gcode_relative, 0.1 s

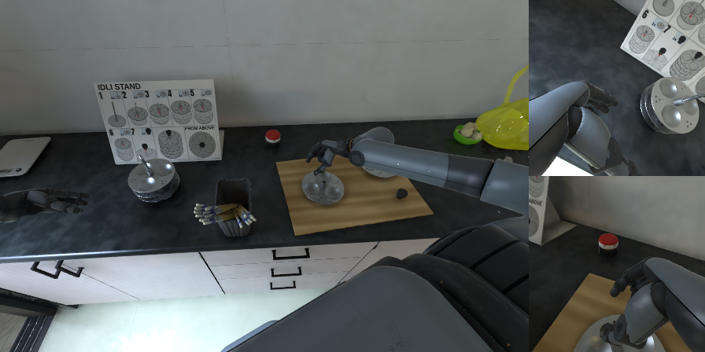R 503 -417 86, 7 50 -87, 96 -27 -7, 26, tips 17 17 124, 26 75 125, 6 44 75, -13 40 66. L 625 273 149, -22 -79 -57, -81 -18 56, 96, tips 17 13 122, 29 -106 123, 6 -107 125, -18 -107 121. Camera 119 -34 653, 57 -28 -77, -44 -90 0

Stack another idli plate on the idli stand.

T1 G91 G1 X-10.8 Y-3.8 Z-2.2 A0.1 B0.2 C1.2 S24.9
